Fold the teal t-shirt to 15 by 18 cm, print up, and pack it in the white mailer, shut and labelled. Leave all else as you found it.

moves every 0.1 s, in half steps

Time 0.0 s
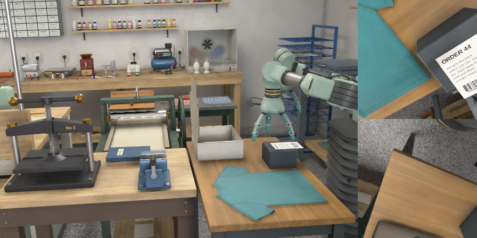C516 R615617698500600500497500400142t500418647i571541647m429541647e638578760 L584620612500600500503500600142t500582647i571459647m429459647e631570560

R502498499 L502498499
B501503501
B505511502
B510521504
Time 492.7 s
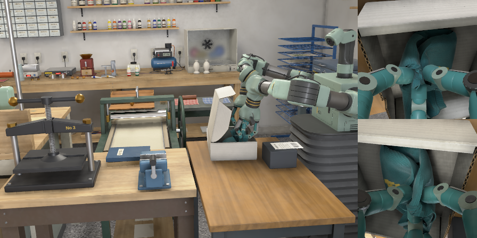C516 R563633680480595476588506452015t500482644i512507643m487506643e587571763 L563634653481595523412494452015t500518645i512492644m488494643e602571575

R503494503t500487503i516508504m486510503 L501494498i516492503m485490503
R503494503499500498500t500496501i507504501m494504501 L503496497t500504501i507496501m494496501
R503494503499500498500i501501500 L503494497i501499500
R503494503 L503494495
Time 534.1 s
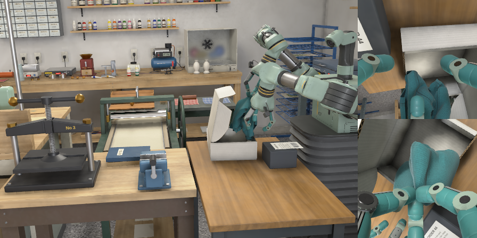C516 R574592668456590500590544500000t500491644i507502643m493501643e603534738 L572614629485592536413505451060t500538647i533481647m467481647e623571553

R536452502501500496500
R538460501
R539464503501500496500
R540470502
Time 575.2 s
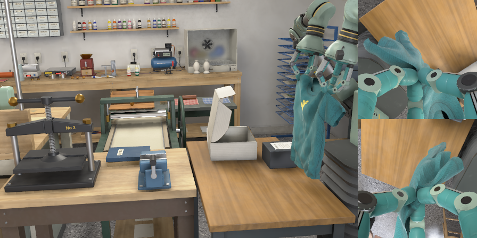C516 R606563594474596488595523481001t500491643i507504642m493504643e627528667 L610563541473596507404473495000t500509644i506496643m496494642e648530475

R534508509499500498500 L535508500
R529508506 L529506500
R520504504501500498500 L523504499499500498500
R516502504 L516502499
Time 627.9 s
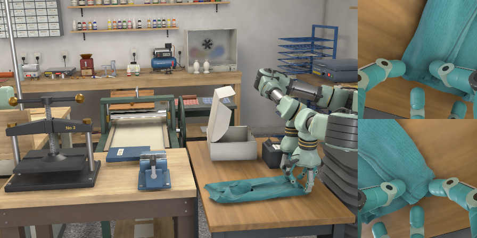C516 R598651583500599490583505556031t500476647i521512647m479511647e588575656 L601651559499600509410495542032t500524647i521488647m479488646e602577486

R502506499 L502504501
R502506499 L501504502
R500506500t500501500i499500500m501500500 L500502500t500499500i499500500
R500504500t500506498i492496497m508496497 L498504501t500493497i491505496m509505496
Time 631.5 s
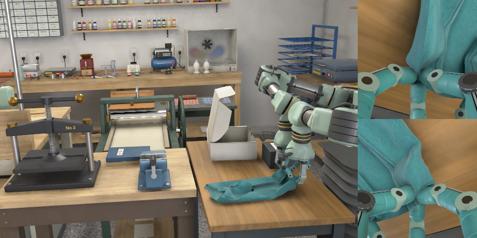C516 R591643581501600490583504556002t500489643i507504642m493504642e589572656 L594643559500599510410495542002t500510643i508496643m493497642e604574485

R467454495 L467454495
R463454495 L463454495
R458456494 L458454494
R457460494 L457460494
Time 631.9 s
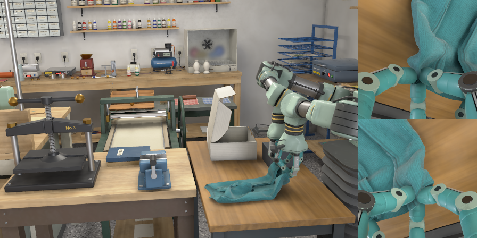C516 R584636580501600490583504556002t500489643i507504642m493504642e590568655 L587636558500599510410495542002t500510643i508496642m493497642e605570484

R456466492 L457464494
R454470493 L454470493
R450472492 L450472492
R443474492500498500500 L443476490
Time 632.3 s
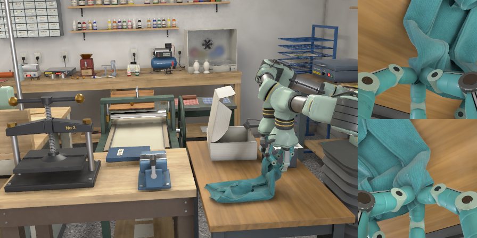C516 R576631579502600490583504556002t500489643i507504642m493504642e591565653 L579631556500599510410495542002t500510643i508496642m493497642e606567486

R441478491 L439476491500500500500
R441480491 L441480491
R445482491499500498500 L445482491499500498500
R457486494 L458486494
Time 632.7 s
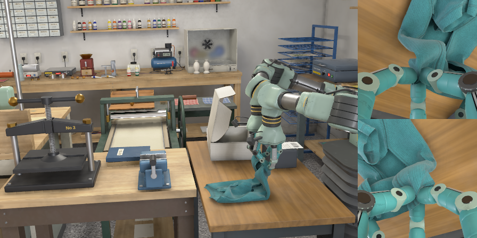C516 R565628577503599490582503557002t500489643i507504642m493504642e590564649 L568628555501599510410496542002t500510643i508496642m493497642e605566488

R470490497 L470488497
R485494498 L485492498
hold
hold
hold
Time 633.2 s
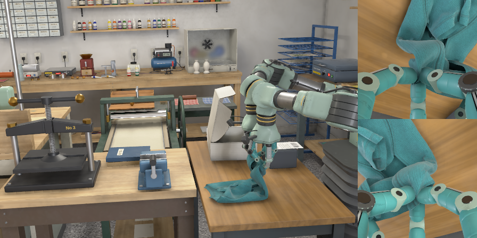C516 R562627576503599490582503557002t500489643i507504642m493504642e590564646 L565627554501599510410497542002t500510643i508496642m493497642e604566490

hold
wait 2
R496498499 L494500500
R485500498502500499500 L485502498
R471504494 L469506495
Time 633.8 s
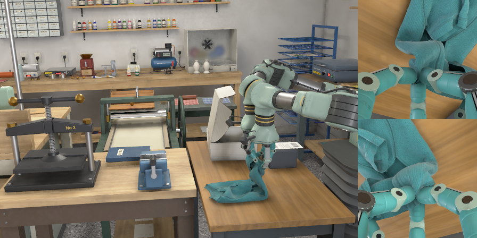C516 R561627576503600491582503557002t500489643i507504642m493504642e590565646 L563627554501599510409497542002t500510643i508496642m493497642e604566490

R458508492 L458508494501502498500
R449510490 L447510491
R443512492 L443512492
R446514493 L445514491
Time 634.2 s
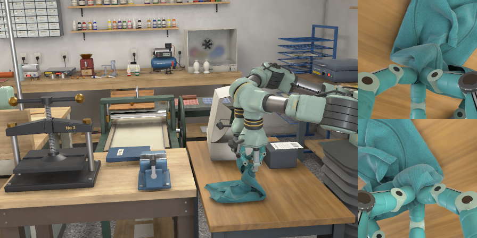C516 R551629574504600491582502557002t500489643i507504642m493504642e588567640 L554630552503599511410498543002t500510643i508496642m493497642e602568494

R450514494 L450514492
R457516494 L458514492
R463516495 L463516495
R467520495500500500500 L467520495
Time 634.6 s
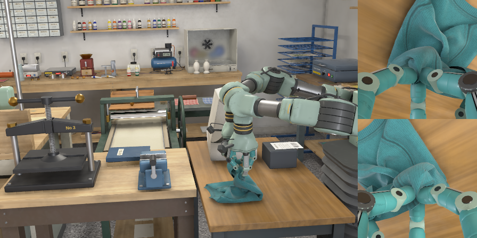C516 R543633573504600491582502557002t500489643i507504642m493504642e587570634 L546633551503599511410498543002t500510643i508496642m493497642e599571498

R471522494 L470522497500500500500
R472522496 L472524496
R474524497500500500500 L474524495
R477524499 L476524497
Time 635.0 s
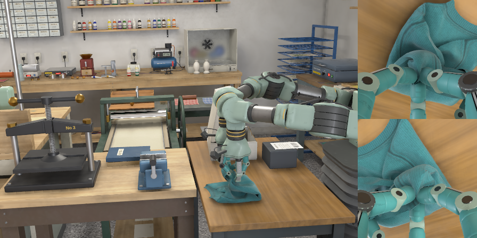C516 R538637572504599491582501557002t500489643i507504642m493504642e586574629 L541637550503599511410498543002t500510643i508496642m493497642e597575502

R480522498 L480522496
R482522497 L482522497
R484522496500500500500 L485522498499500498500
R485522498 L485522498
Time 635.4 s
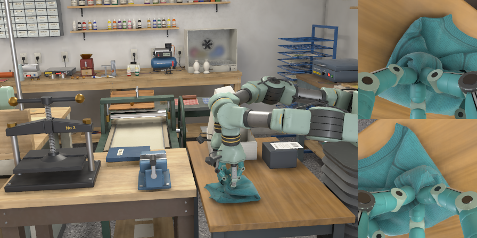C516 R534641571505599491582501557002t500489643i507504642m493504642e585578624 L537641549504599511410498543002t500510643i508496642m493497642e595578504

R487522500 L487522498
R490516501 L489516499
R494510500500500500500 L494510500
R498504501 L498504501
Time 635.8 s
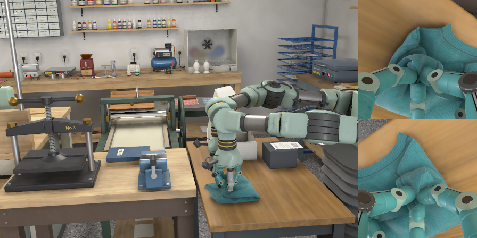C516 R532644571505599491582501557002t500489643i507504642m493504642e585582621 L535645549504599511410499543002t500510643i508496642m493497642e594581507

hold
hold
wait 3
R507498502
hold
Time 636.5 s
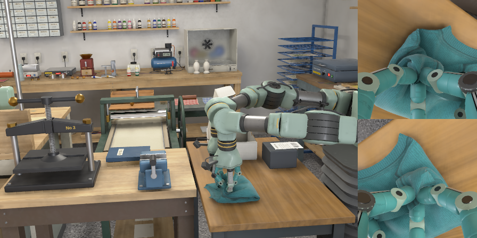C516 R532645571505599491582501557002t500489643i507504642m493504642e585582620 L535645549504599511410499543002t500510643i508496642m493497642e594581507

hold
hold
R503502503499500498500 L502502499m521511484
R501504504t500511494i486492491m514492491 L500504500499500498500t500489494i484509490m514507491
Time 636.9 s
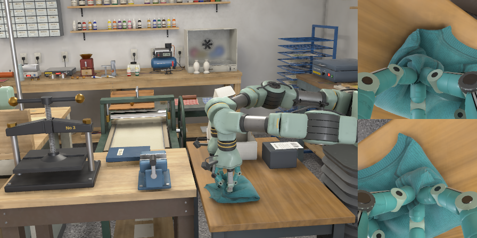C516 R532645571506599491582501557002t500489643i507504642m493504642e585582621 L535645549504599511410499543002t500510643i508496642m493497642e594581507

R499506504t500499500i500501500m500501500 L499506498t500501500i499500499m500499500
R499504504t500491503i510506504m490507504 Lt500510503i509494504m491493504
R499500504t500486503i515509504m485509504 L499500498t500515503i514491504m486490504
R499496502t500490503i512507504m488507504 L497496497t500510503i511493504m488492504
